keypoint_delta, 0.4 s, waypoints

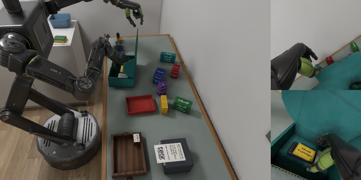R -69 720 890, 4 99 17, 100 -3 -8, 80, tips 15 0 124, 21 94 126, 4 94 125, -12 94 122, -28 95 107. L 16 464 952, 35 91 -24, -92 38 8, 13, tips 15 -27 125, 15 -66 125, 6 -43 74, -10 -40 66, -21 -39 60. Base. Camera 789, 1 72 69, 100 -1 0

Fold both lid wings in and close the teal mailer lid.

R502542497505500500496500500t500500500i500499499m500500500r500500500l500500500 L500500500496502501504499500t500500500i500499500m499500500r499500500l500500500 B500500500
